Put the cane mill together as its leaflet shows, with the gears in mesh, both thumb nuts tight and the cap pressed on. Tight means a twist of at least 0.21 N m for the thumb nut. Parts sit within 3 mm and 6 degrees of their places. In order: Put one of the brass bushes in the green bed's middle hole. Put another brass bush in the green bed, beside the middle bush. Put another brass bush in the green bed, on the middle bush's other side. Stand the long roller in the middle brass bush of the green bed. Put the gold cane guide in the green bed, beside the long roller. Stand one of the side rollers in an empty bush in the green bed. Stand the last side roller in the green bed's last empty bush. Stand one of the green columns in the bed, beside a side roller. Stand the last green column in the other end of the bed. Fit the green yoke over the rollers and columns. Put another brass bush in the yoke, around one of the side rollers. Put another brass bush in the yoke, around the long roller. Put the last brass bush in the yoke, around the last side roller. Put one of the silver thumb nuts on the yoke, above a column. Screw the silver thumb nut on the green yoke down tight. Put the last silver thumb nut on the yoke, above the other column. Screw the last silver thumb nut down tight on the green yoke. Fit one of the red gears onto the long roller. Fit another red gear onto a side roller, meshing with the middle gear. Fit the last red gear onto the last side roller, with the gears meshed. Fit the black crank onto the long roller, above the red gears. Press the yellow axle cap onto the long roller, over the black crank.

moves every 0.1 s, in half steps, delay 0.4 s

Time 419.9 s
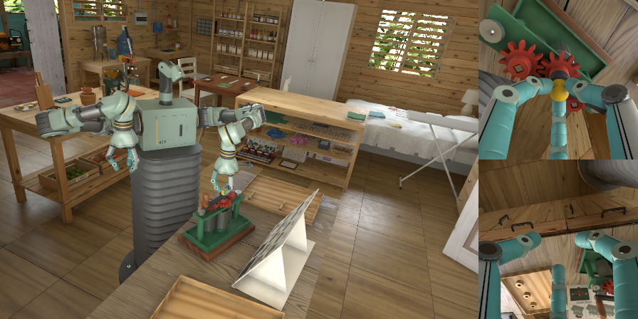C525 R411644523500600500590500544046t500469647i527515647m473516646e345610529 L504666533499600500548500412016t500517646i513493646m486493646e529606600

L501522504502500500500
hold
hold
L501514504i482509490m519509489
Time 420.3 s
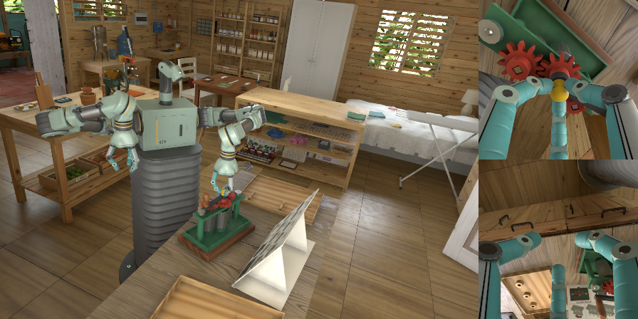C525 R411644523500600500590500544046t500469647i527515647m473516646e345610529 L504668533500600499548499413015t500517646i513493645m486493646e530607600

L501510506
L499506506
L499502506
hold
hold
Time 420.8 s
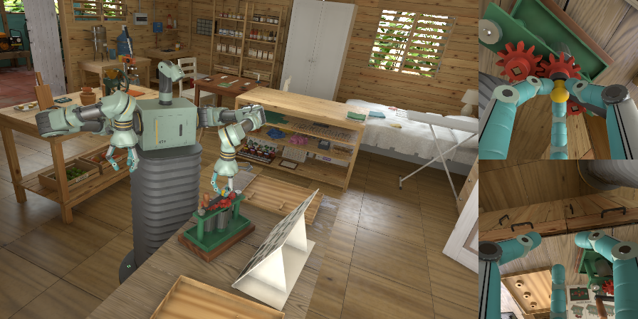C525 R411644523500600499590500544046t500469647i527515647m473516646e346610529 L504668533499600499548499413015t500517646i513493645m487494645e530608599

L499500506t500487494i485509491m516508491
L501498506t500491496i488507494m512506494
L501494504t500493497i491505496m509504496
L501490504t500494498i493504497m507503497
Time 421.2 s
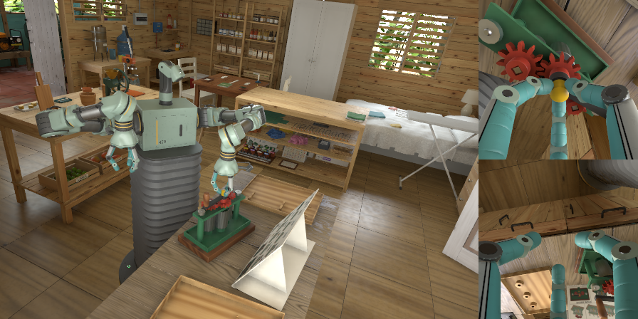C525 R411644523500600500590500544046t500469647i527515647m473516646e346610529 L504668533499600500549500413015t500517646i513493645m487493645e530607599

L501486504t500495498i495503497m506502497
L501484504t500496498i496502498m505502498
L501480504t500496498i497502498m504501498
L499480504t500497498
Lt500497499i497502499m504502498
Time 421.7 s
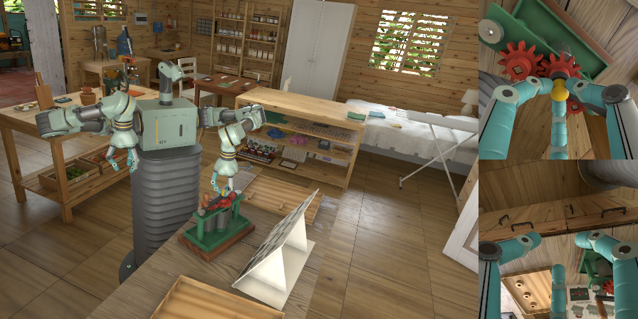C525 R411644522500600500590500544046t500469647i527515647m473516646e345610529 L504667533499600500548501413017t500518647i514493646m486493646e529607599

L499492504t500498499i498501499m503502498
L501498504m501500500
hold
hold
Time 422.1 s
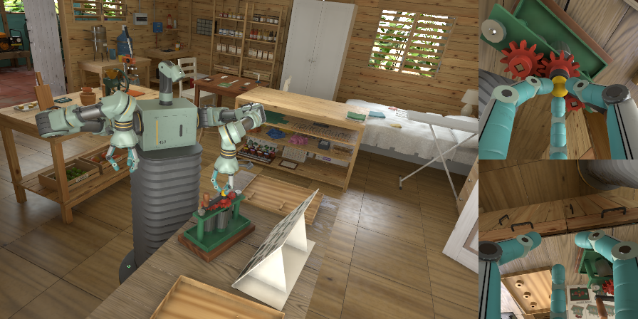C525 R411644523500600500590500544046t500469647i527515647m473516646e345610529 L504665533499600500549500413015t500517646i513493645m487493646e529605600

hold
Lt500506502i508495502m492496502
Lt500509502i510494502m490494502
Lt500508501m491495501
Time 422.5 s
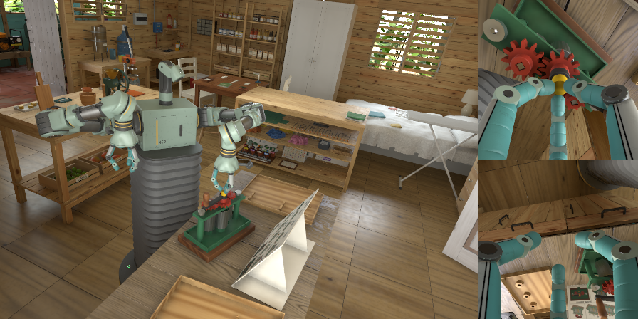C525 R411644523500600500590500544046t500469647i527515647m473516646e345610529 L504665533499600500548500413012t500516645i512494645m489493645e529605600

Lt500504500
hold
hold
L499494504
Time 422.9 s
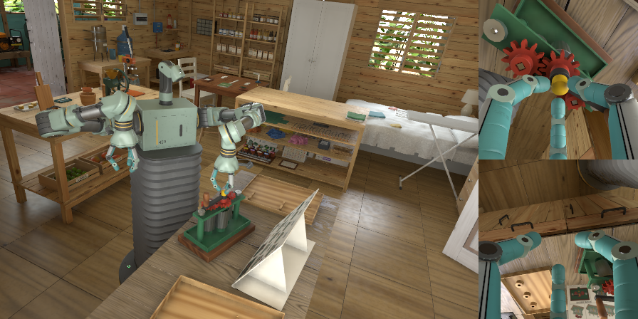C525 R411644523500600500590500544046t500469647i527515647m473516646e345610529 L504665533499600500548500413028t500523647i519489646m482489647e529605600

L499478504
L499458504500496500500t500502500i502499500m498499500
L500432510500476500500
L499416520500450500500t500504500i503498500m497498500
L498412533500418500500t500505500i505497500m495497500
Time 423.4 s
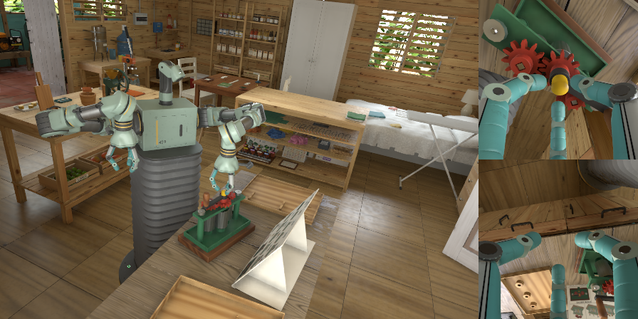C525 R411644523500600500590500544046t500469647i527515647m473516646e345610529 L504664533499600500548501413034t500525647i521488647m479487646e529605600

L499418541500396500500t500503500i503498500m497498500
L497424547500382500500t500507500i507496500m493496500
L497426547500378500500t500503500i503498500m497498500
L495428546502378500500t500509500i508495500m492496500
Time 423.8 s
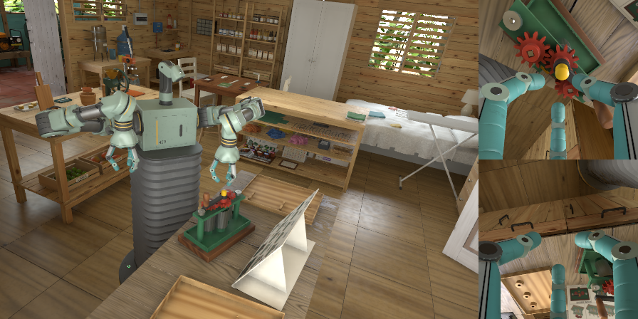C525 R411644523500600500590500544046t500469647i527515647m473516646e345610529 L504653535499600500564500423039t500528647i524486647m476486647e527599601

L496430544502380500500t500503500i503498500m497499500
L495440538502396500500t500508500i507496500m493496500
L497452532500418500500
L497472520500452500500
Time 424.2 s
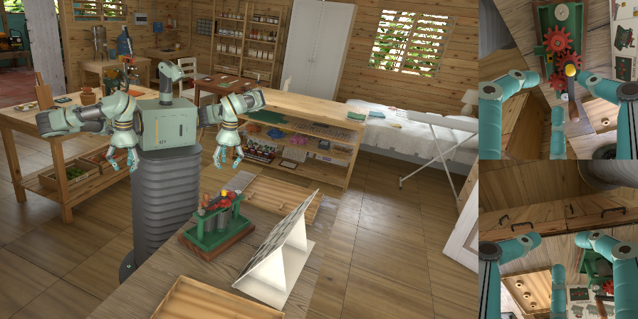C525 R411644523500600500590500544046t500469647i527515647m473516646e345610529 L503638543500600499600500494055t500535647i531482647m470482647e528590609

L499486512500478500500t500501500
hold
hold
hold
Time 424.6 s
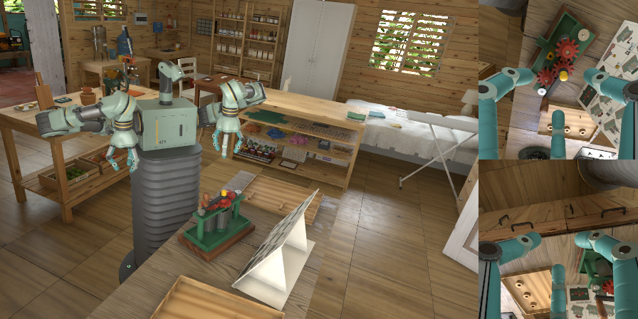C525 R411644523500600500590500544046t500469647i527515647m473516646e345610529 L502629548500600500590500544068t500542647i536479647m464479647e528586612

hold
L501498504
hold
hold
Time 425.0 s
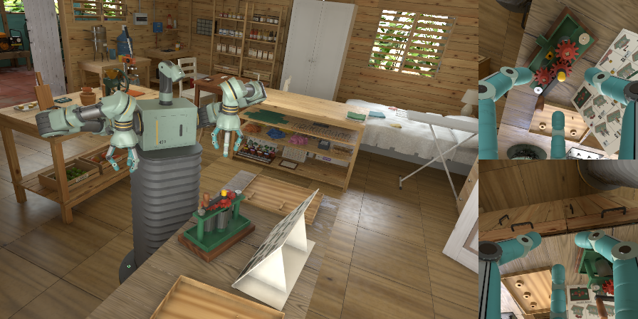C525 R411644523500600500590500544046t500469647i527515647m473516646e345610529 L502628549500600500587500549070t500543647i537478647m463478647e528585613

hold
hold
hold
hold
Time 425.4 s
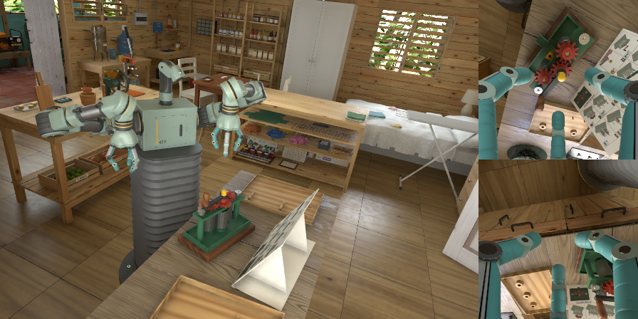C525 R411644523500600500590500544046t500469647i527515647m473516646e345610529 L502628549500600500587500549070t500543647i537478647m463478647e528585613

hold
hold
hold
hold
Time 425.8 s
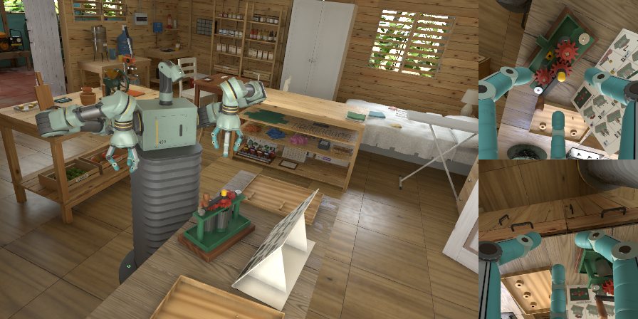C525 R411644523500600500590500544046t500469647i527515647m473516646e345610529 L502628549500600500587500549070t500543647i537478647m463478647e528585613

done
